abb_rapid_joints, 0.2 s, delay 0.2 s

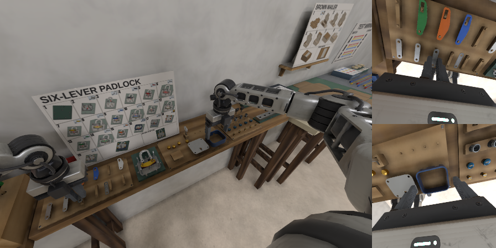R joints 66 58 -74 86 -102 85 -157, 476 -355 55, 0 0 -100, 6 -100 0, 91. L joints 97 39 -121 101 -89 63 -116, 434 186 38, -1 0 -100, 7 -100 0, 12. Torso joints 404. Base. Camera 117 -36 487, 70 -32 -64, -42 -91 0
T_ROB_R: MoveAbsJ [66.3,58.4,-74.1,86.2,-102.1,84.6,-156.7], vmax, fine, tool0;
T_ROB_R: g_MoveTo 91.2;
T_ROB_L: MoveAbsJ [97.0,39.4,-120.9,101.2,-89.4,63.3,-116.1], vmax, fine, tool0;
T_ROB_L: g_MoveTo 11.6;
Set_torso [404.4];
Set_base [0.0,0.0,0.0];

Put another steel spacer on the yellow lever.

T_ROB_R: MoveAbsJ [66.2,58.4,-74.2,86.1,-102.1,84.4,-156.7], vmax, fine, tool0;
T_ROB_L: MoveAbsJ [97.9,29.8,-118.9,97.3,-85.5,64.7,-88.6], vmax, fine, tool0;
T_ROB_L: g_MoveTo 7.7;
Set_torso [405.7];
